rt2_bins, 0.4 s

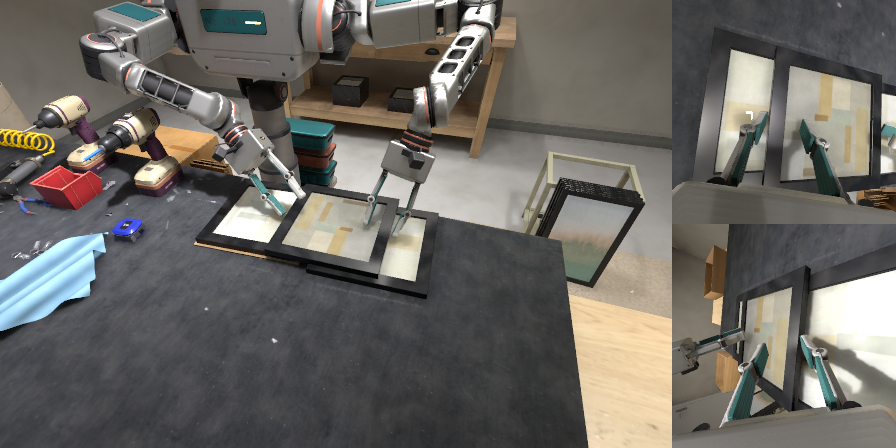R 484 316 66, 24 73 -64, 33 -68 -65, 57. L 472 549 49, 42 -22 -88, -4 -97 22, 57. Camera 1041 682 570, -68 -30 -67, -36 93 -5

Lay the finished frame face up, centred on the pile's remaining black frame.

0 127 114 155 124 129 126 154 128 123 153 126 131 135 154
